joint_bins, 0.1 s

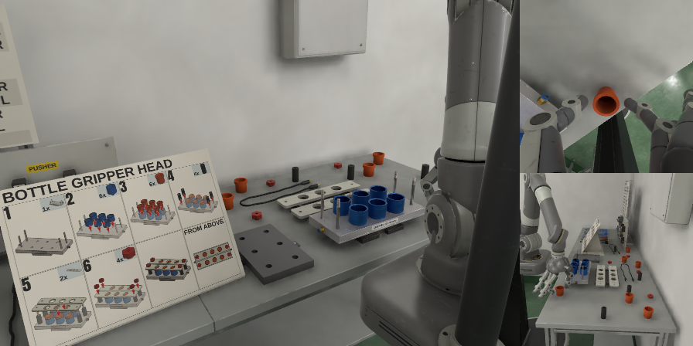R joints 29 9 -28 126 -9 54 63, 288 -328 42, 0 1 -100, -74 -67 0, 63, tips 0 -44 176, 30 125 157, 0 42 178, -30 122 159. Torso joints 680. Base. Camera -268 625 524, 80 -48 -36, -53 -85 -4

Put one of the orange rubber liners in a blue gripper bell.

128 128 128 128 128 128 128 92 128 130 128 128 128 128 128 126 128 128 128 128 128 128 128 128
